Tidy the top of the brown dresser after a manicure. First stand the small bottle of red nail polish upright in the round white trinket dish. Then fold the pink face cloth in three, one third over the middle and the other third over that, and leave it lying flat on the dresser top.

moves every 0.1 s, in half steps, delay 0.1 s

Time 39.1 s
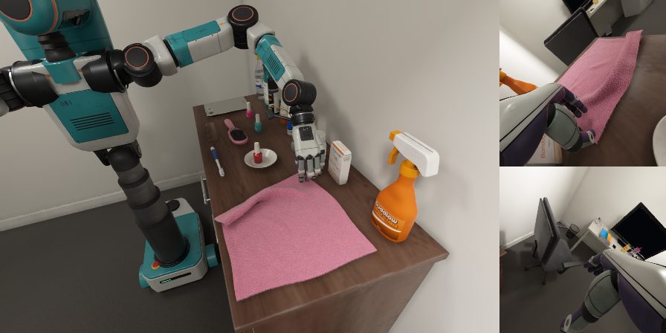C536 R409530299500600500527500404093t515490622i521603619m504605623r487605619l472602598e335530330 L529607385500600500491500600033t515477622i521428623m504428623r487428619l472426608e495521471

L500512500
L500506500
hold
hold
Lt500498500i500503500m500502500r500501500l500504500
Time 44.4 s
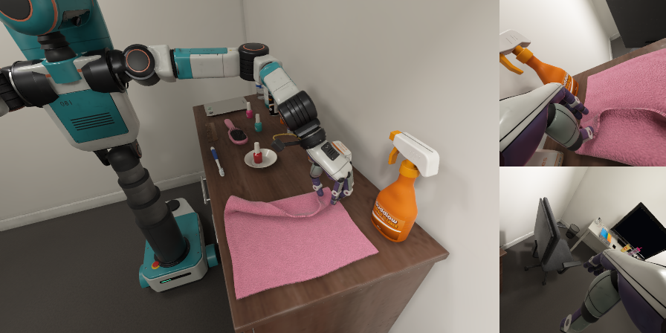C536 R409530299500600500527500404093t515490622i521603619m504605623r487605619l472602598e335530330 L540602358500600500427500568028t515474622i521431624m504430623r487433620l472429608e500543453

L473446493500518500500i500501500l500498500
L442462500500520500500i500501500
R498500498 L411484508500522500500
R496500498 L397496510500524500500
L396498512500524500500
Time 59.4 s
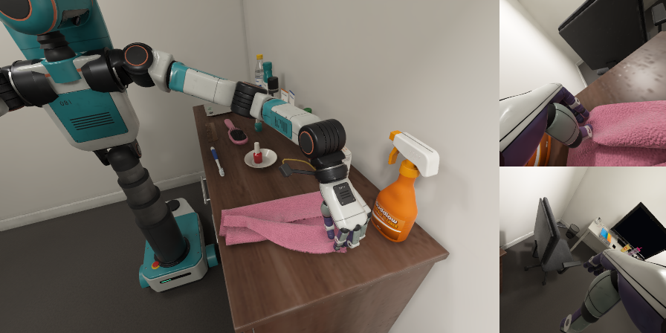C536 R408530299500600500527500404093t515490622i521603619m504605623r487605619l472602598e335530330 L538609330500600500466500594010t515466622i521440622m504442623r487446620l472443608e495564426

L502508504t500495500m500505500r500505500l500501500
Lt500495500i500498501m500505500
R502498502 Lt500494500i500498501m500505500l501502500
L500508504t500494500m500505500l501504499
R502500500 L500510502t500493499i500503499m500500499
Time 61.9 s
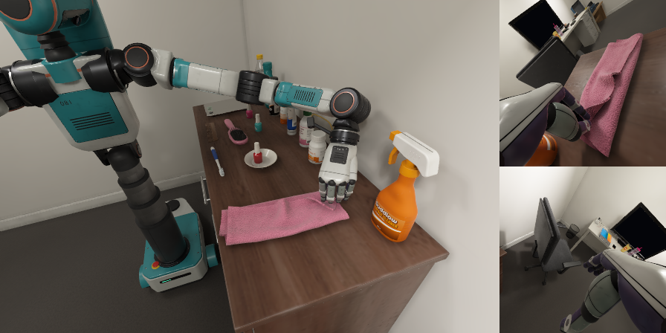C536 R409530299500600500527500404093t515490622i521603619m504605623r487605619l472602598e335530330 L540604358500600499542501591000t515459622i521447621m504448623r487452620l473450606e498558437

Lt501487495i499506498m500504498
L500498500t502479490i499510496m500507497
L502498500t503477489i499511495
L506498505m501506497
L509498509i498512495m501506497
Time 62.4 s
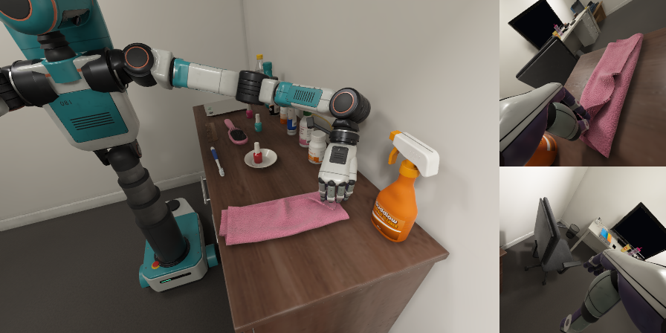C536 R409530299500600500527500404093t515490622i521603619m504605623r487605619l472602598e335530331 L540604358500600499541501591000t514454621i522448620m503451622r487452620l473450606e498558436

L513498509
L515500507
L511500507t503480490
L504500502
hold
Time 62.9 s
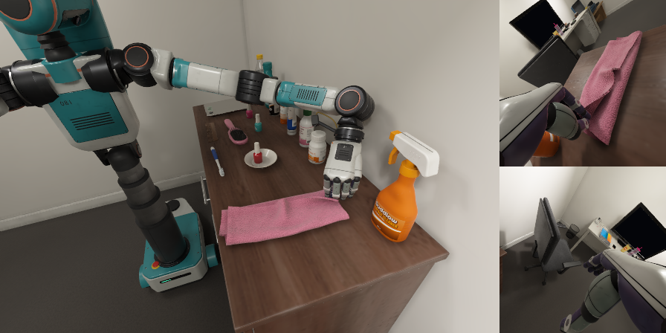C536 R409530299500600500527500404093t515490622i521603619m504605623r487605619l472602598e335530330 L543604360500600499541501591000t515454621i523448620m504451622r487452620l473450606e498558435

Lm501507497
hold
Li497513494
hold
Lt504480489i498514494
hold
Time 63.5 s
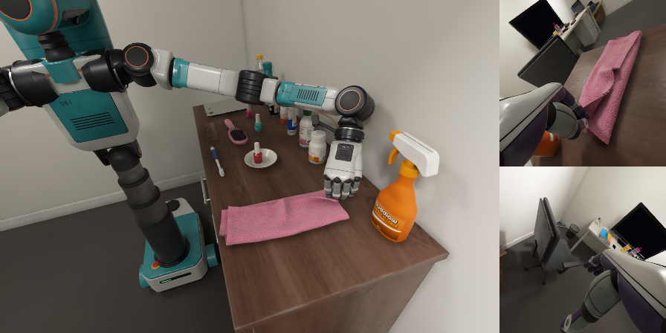C536 R409530299500600500527500404093t515490622i521603619m504605623r487605619l472602598e335530330 L543604360500600499541501591000t513454621i519447620m504451623r487452620l473450606e498558435

Lt504480490i501514495m501506497l499500500
L498498504t503493495i503506498m500496500r500492501l497492502
L495494508t502516501i503488503m499479502r498478502l497481502
L495492510t502529501i501476503m500470501r499468501l499474501
L493488505t501529501i501479502r500478500l502478499
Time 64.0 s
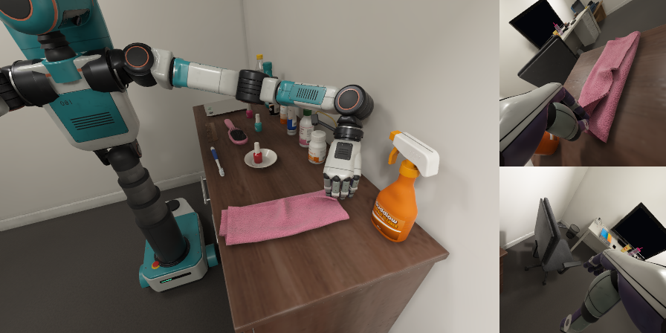C536 R409530300500600500527500404093t515490622i521603619m504605623r487605619l472602598e335530331 L543604361500600500541501591000t514457621i520446621m503445623r487444621l470442608e498558436

L493476505t500518500i501484500m501487498r502492498
L491466509r502496498l502493499
L487454513
L480442516
L464436521r500499500e509450555
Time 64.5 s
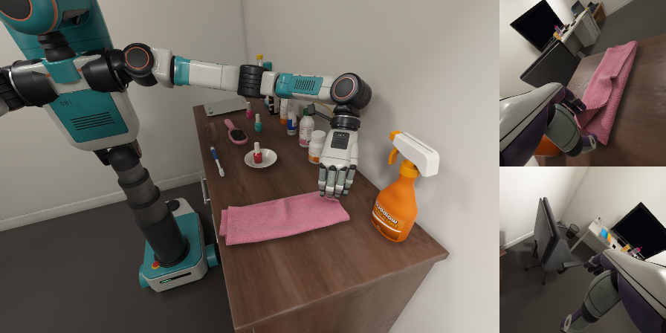C536 R409530299500600500527500404093t515490622i521603619m504605623r487605619l472602598e335530330 L541596363500600500541500591049t515484622i521420623m504420623r488421620l472419607e499554442

L446434521e508430567
L438434522e504404567
L436438518e497380556
L438452518
L444470521500500502500
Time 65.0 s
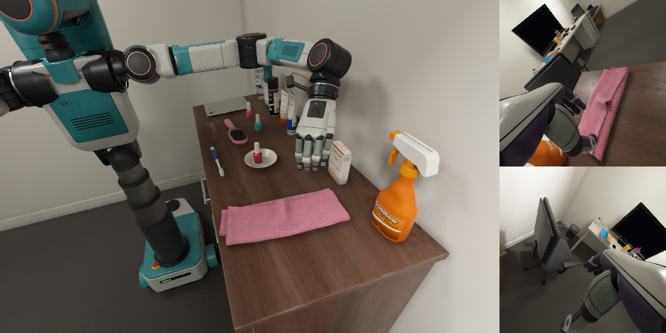C536 R409530299500600500527500404093t515490622i521603619m504605623r487605619l472602598e335530330 L525577368501600500542500591049t515485622i521420623m504420623r488420619l472418606e499524461

L456488520
L470498515
L485500509
hold
hold
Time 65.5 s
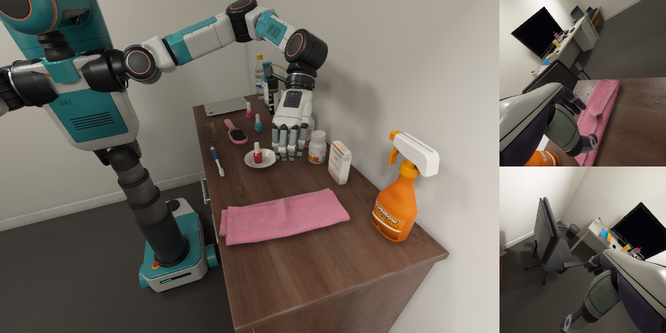C536 R409530299500600500527500404093t515490622i521603619m504605623r487605619l472602598e335530330 L516575372500600500542500591049t515485622i521420623m504420623r488420619l472418606e496515465

R500498500 L500500500
R502500500 L502500500
L500500502500498500500
L496510498500492500500
L493522491500486500500
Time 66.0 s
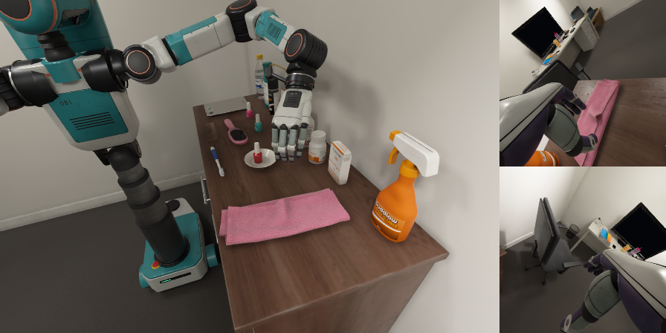C536 R409530299500600500527500404093t515490622i521603619m504605623r487605619l472602598e335530331 L516575372500600500541500591049t515485622i521420623m504420623r488420619l472418606e496515465

L491532487500480500500
L490538483500476500500
R498498500 L488544481500472500500
L486546481500468500500
L486546481500468498500e500480478
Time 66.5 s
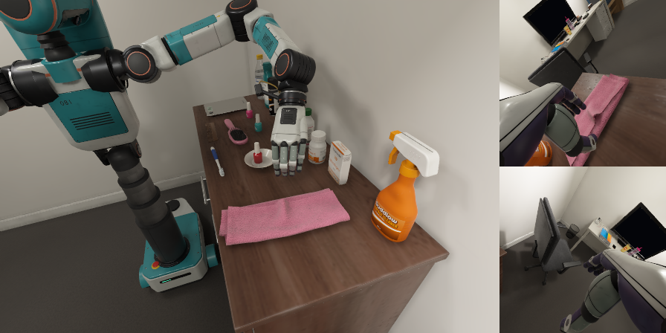C536 R409530299500600500527500404093t515490622i521603619m504605623r487605619l472602598e335530330 L514585368499600500522500598049t515485622i521420623m504420623r488420619l472418606e496514464

L488546481500470500500e501478468
L489550485498474500500
R500500500 L491554487498478500500
R500500498 L493552491
L496546496
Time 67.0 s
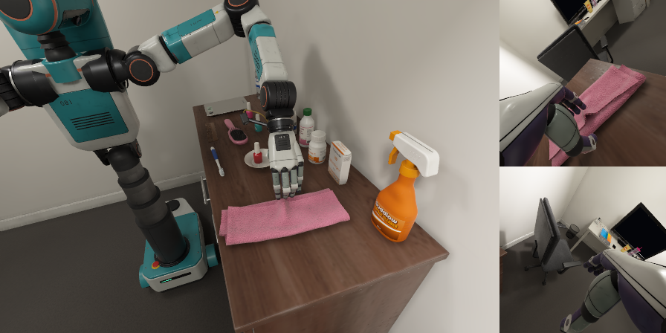C536 R409530299500600500527500404093t515490622i521603619m504605623r487605619l472602598e335530331 L511599363500600500495500600049t515485622i521420623m504420623r488420619l472418606e496509455

L500536500
L500522502
L500498502
L500478502
L500462502
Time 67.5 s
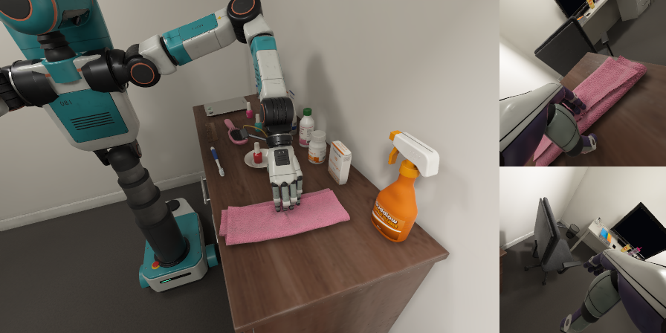C536 R409530299500600500527500404093t515490622i521603619m504605623r487605619l472601598e335530330 L510607362500600500494500600049t515485622i521420623m504420623r488420619l472418606e498513453

L496448504
L487434509e481448514
L481424514
L474424520
L472428521
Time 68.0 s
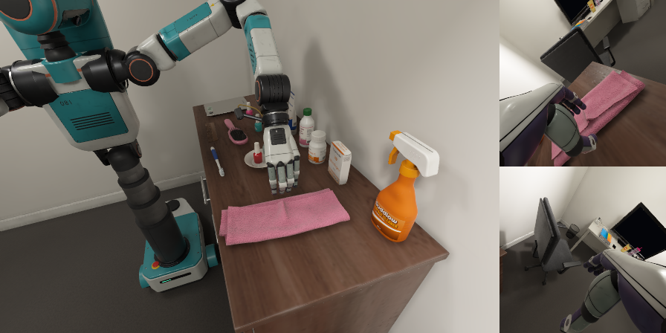C536 R409530299500600500527500404093t515490622i521603619m504605623r487605619l472602598e335530330 L508591364500600499494501600049t515485622i521420623m504420623r488420619l472418606e494502457

L476440518
R498498502 L480452516
L487466511
L491478507
hold
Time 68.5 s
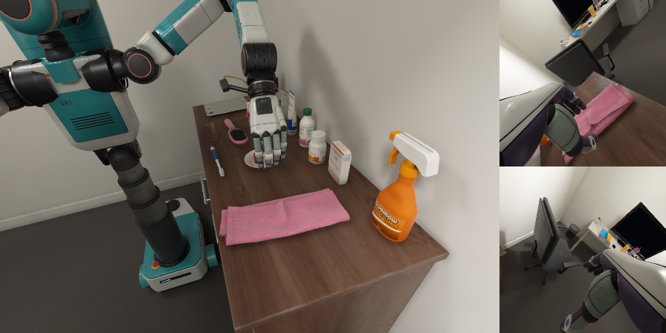C536 R409530299500600500527500404093t515490622i521603619m504605623r487605619l472602598e335530331 L502576369500600499494501600049t515485622i521420623m504420623r488420619l472418606e487492464

L500496502
hold
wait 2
L498500500
hold
hold
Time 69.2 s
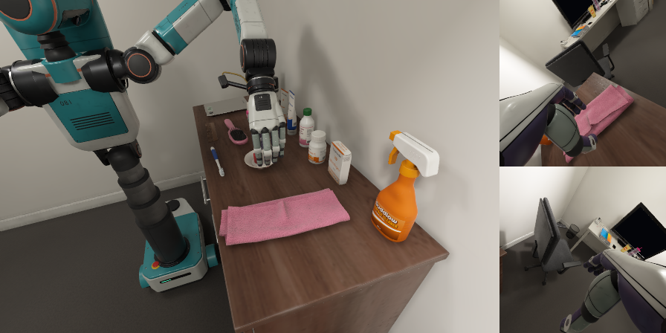C536 R409530299500600500527500404093t515490622i521603619m504605623r487605619l472602598e335530330 L501575369500600500494500600049t515485622i521420623m504420623r488420619l472418606e487492465

hold
hold
hold
R500498502
R498500498
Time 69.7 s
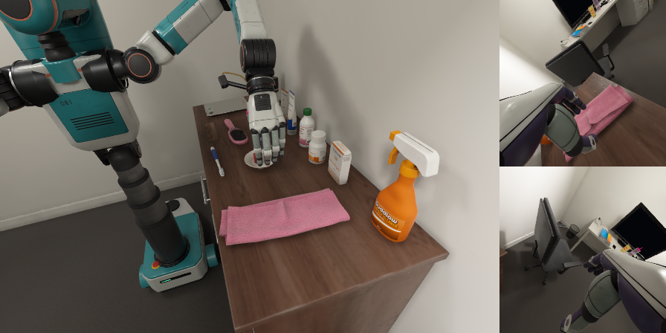C536 R409530300500600500527500404093t515490622i521603619m504605623r487605619l472602598e335530331 L501575370500600500494500600049t515485622i521420623m504420623r488420619l472418606e487492465

hold
L500498502
hold
hold
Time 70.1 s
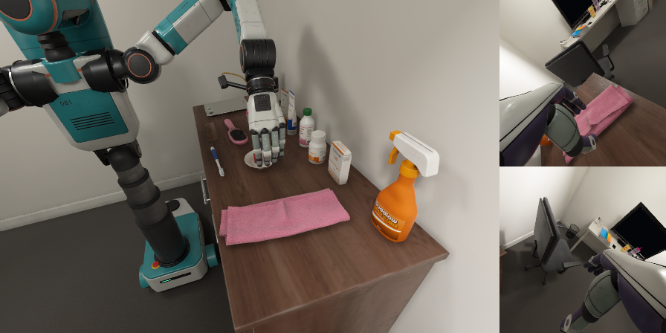C536 R409530299500600500527500404093t515490622i521603619m504605623r487605619l472602598e335530330 L501575369500600500494500600049t515485622i521420623m504420623r488420619l472418606e487492465

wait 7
L500498504
hold
hold
L500498502
done
